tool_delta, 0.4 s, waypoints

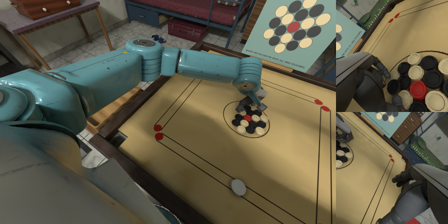R 398 272 50, 0 100 0, 67 0 74, 96, tips 15 -12 123, 21 106 124, 4 106 125. L 314 435 336, 0 100 0, -89 0 -47, 26, tips 16 -19 106, 17 -75 108, 6 -44 74. Camera 1143, 0 81 59, 100 0 0

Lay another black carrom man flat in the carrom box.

L501500504500500500501t500500500i499500501m499500499
